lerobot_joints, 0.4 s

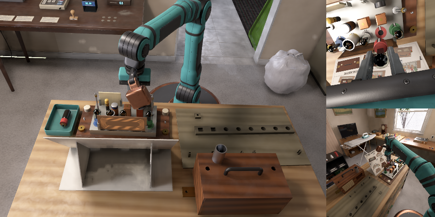R joints 35 2 82 0 95 -29, 561 -351 223, 0 0 -100, 11 99 0, 29. Camera 1329 -367 954, -68 11 -72, 11 99 5
{"j1.pos": 35.0, "j2.pos": 2.2, "j3.pos": 82.4, "j4.pos": -0.1, "j5.pos": 95.4, "j6.pos": -28.7, "grip.pos": 27}

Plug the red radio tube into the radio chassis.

{"j1.pos": 35.0, "j2.pos": 1.4, "j3.pos": 90.2, "j4.pos": -0.1, "j5.pos": 88.5, "j6.pos": -28.2, "grip.pos": 22}
